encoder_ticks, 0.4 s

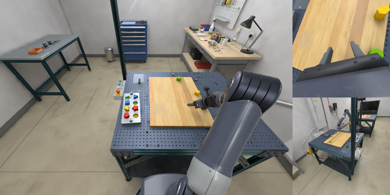R joints 32 45 84 59 43 79, 600 -186 96, 60 31 -73, 45 -89 -1, 60. Torso joints 480. Base. Head 0 43. Camera 24 153 691, 73 0 -68, 0 -100 0
2415,2559,3003,2717,2541,2948,60,480,0,0,2048,2049,2537

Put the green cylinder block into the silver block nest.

2508,2586,2952,2703,2538,2983,60,480,0,0,2048,2048,2537
